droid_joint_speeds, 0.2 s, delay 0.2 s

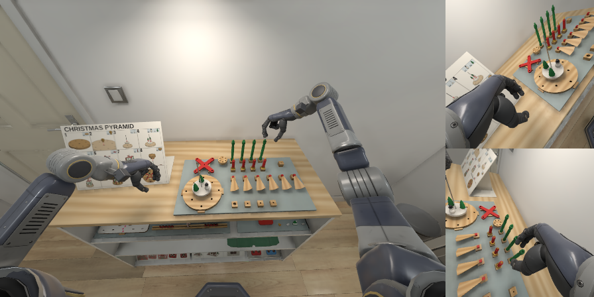R joints 27 78 -40 45 76 -91 -35, 640 -209 220, -16 14 -98, 67 74 0, 34, tips 15 23 124, 24 71 126, 6 72 126, -10 40 66, -22 39 59. L joints 81 64 -74 114 75 -76 7, 434 266 162, -5 -13 -99, -94 35 0, 36, tips 15 -21 124, 24 -72 125, 6 -73 125, -10 -40 66, -21 -39 60. Torso joints 633. Base. Camera 118 1 621, 74 0 -67, 1 -100 0

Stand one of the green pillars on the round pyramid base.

[-0.04, -0.10, -0.15, 0.16, -0.35, 0.42, 0.16, 0.65, 0.000, 0.000, 0.000, 0.000, 0.000, 0.000, 0.000, 0.000, 0.000, 0.000, 0.000, 0.000, 0.000, 0.000, 0.000, 0.00, 0.00, 0.00, 0.00, 0.00, 0.00, 0.00, 0.62, 0.000, 0.000, 0.000, 0.000, 0.000, 0.000, 0.000, 0.000, 0.000, 0.000, 0.000, 0.000, 0.000, 0.000, 0.000, 0.000, 0.000, 0.000, 0.00]
